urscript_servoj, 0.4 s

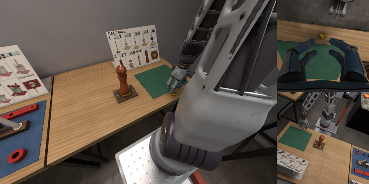R joints 44 8 138 0 34 -143, 545 -237 66, -1 1 -100, -15 99 1, 36, tips 19 -27 146, 18 25 146, -18 25 146, -18 -25 146. Torso joints 355. Camera 299 153 483, 57 -31 -76, -48 -88 0
servoj([0.7705, 0.1477, 2.4093, 0.0035, 0.5961, -2.4898])
rq_move(182)
set_thumb([0.019, -0.027, 0.146])
set_index([0.018, 0.025, 0.146])
set_middle([-0.018, 0.025, 0.146])
set_ring([-0.018, -0.025, 0.146])
set_torso([0.355])

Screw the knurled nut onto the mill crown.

servoj([0.7744, 0.1782, 2.4313, -0.0091, 0.5335, -2.5442])
rq_move(181)
set_thumb([0.019, -0.026, 0.146])
set_index([0.018, 0.026, 0.147])
set_middle([-0.018, 0.026, 0.147])
set_ring([-0.018, -0.026, 0.147])
